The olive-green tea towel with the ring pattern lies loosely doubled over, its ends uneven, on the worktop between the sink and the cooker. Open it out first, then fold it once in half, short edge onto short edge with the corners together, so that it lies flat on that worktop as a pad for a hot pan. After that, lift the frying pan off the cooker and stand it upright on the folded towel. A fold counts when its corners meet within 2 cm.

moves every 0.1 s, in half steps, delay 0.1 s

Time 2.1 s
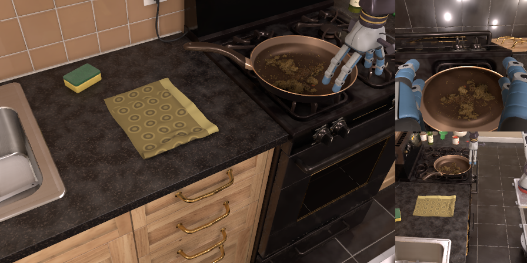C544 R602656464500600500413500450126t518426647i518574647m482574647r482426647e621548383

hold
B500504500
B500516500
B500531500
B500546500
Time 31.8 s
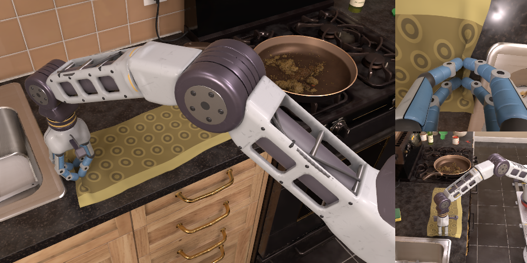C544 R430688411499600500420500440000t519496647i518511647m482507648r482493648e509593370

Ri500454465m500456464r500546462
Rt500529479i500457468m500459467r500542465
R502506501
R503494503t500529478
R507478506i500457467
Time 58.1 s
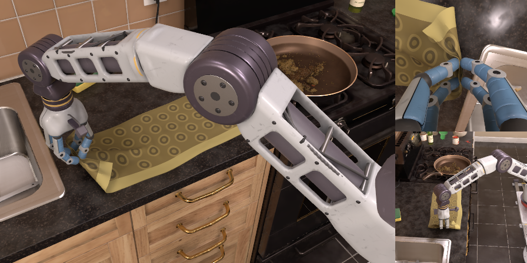C544 R432674410500600500428500431000t518491647i518506647m482506648r482491648e513587368

R513490507
R528480518
R546466531
R558462538
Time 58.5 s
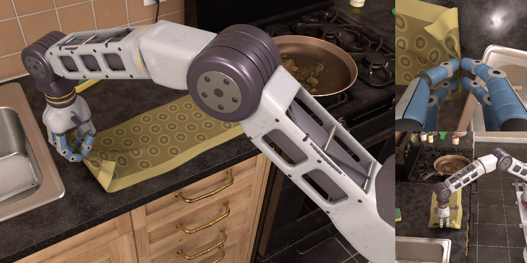C544 R435671413500600500428500431000t518491647i518506647m482506648r482491648e516584369

R569466543
R575474545
R578486550
R582494551
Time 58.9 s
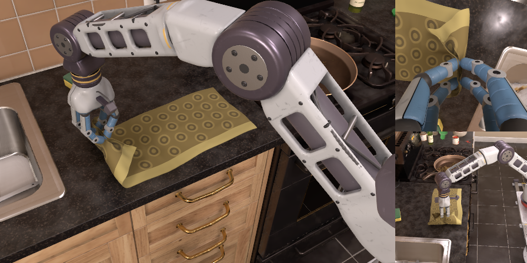C544 R447665420500600500428500431000t518491647i518506647m482506648r482491648e524577371

R583500553
R584500551
R584502551
R582502551
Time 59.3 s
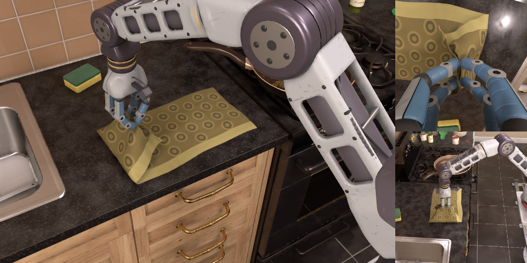C544 R466665432500600500428499431000t518491647i518506647m482506648r482491648e536570375

R583502553
R583502553
R584502551
R582502551
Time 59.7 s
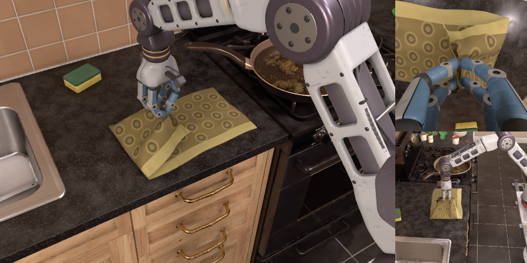C544 R483665443500600500428499431000t518491647i518506647m482506648r482491648e544568379

R580502550
R576502547
R561500537
R542500528
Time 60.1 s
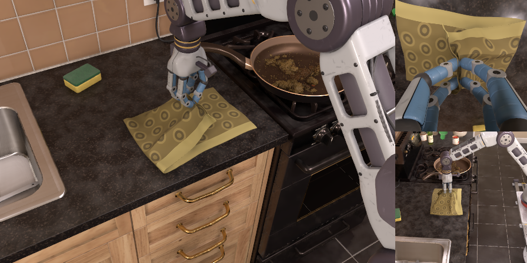C544 R499665453500600500428499431000t518491647i518506647m482506648r482491648e551566383

R521500514
hold
hold
hold
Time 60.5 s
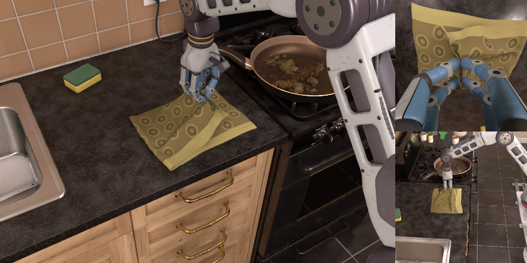C544 R503665456500600500428500431000t518491647i518506647m482506648r482491648e552566384

hold
hold
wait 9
R513506507
R525514515
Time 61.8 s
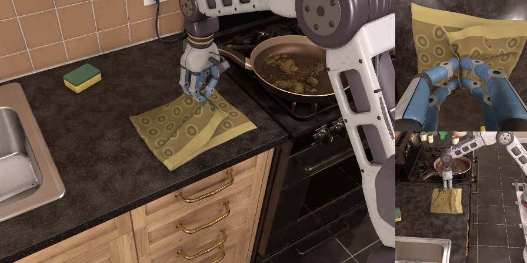C544 R503665456500600500428500431000t518491647i518506647m482506648r482491648e552566384

R538522522
R541524525
R540528527
R536530522
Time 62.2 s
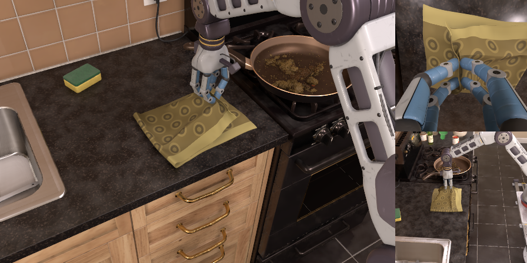C544 R512671461500600500428500431000t518491647i518506647m482506648r482491648e555568387

R532534519
R526534517
R523532514
R518526511
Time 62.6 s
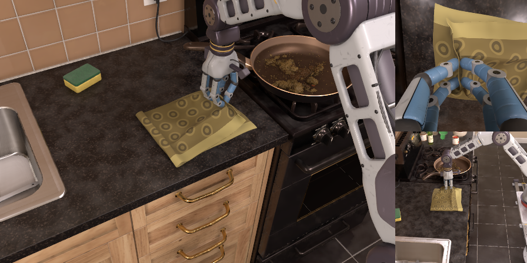C544 R518677465500600500427500431000t518491647i518506647m482506648r482491648e556570391

R511516507
hold
hold
R500500500
hold
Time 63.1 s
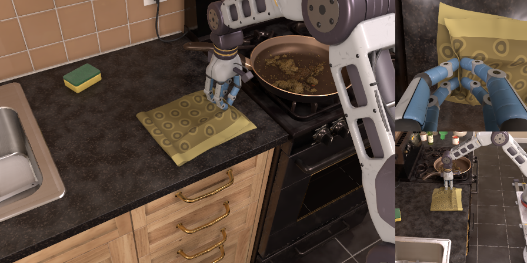C544 R519679466500600500428500431000t518491647i518506647m482506648r482491648e557571392

hold
hold
hold
hold
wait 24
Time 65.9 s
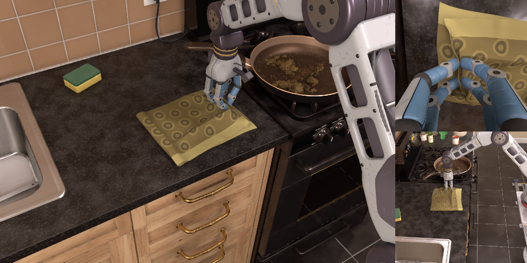C544 R519679466500600500428500431000t518491647i518506647m482506648r482491648e557571392

hold
hold
hold
hold
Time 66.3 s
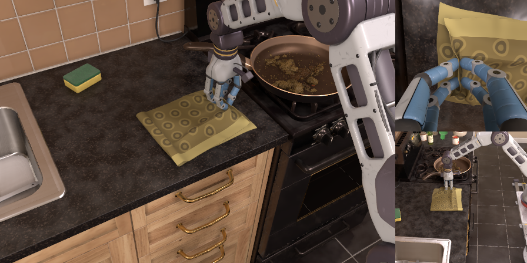C544 R519679466500600500428500431000t518491647i518506647m482506648r482491648e557571392

hold
hold
hold
hold
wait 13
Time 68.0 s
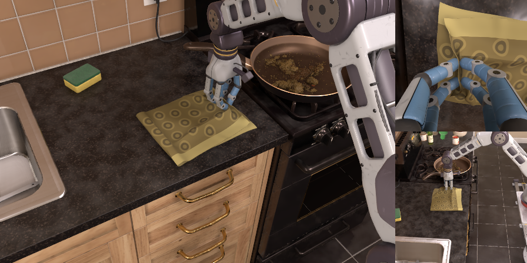C544 R519679466500600500428500431000t518491647i518506647m482506648r482491648e557571392

hold
hold
hold
R497492497507508504500
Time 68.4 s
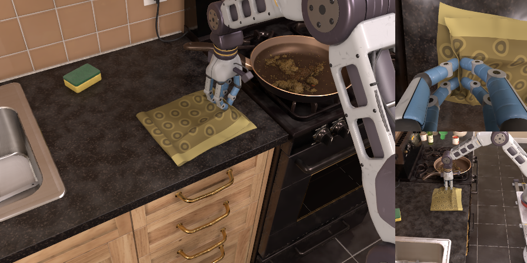C544 R519679466500600500428500431000t518491647i518506647m482506648r482491648e557571392

R493482494513520507500
R492474490515526512500
R492476492517528513500
R492476492517526513500
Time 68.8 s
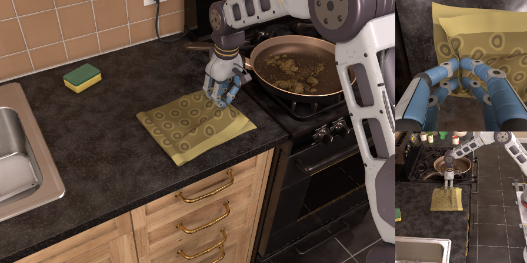C544 R518677465496600507420501440000t518491647i518506647m482506648r482491648e558567388

R491480494514524510500
R495488497509514506500
hold
hold
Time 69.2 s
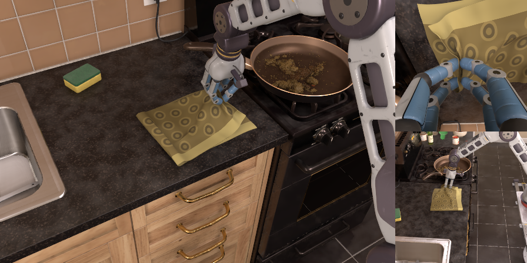C544 R516672464490598518412500453000t518491647i518506647m482506648r482491648e560562382

hold
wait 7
R500498500500502500500
R502502501
R507512506500504500500
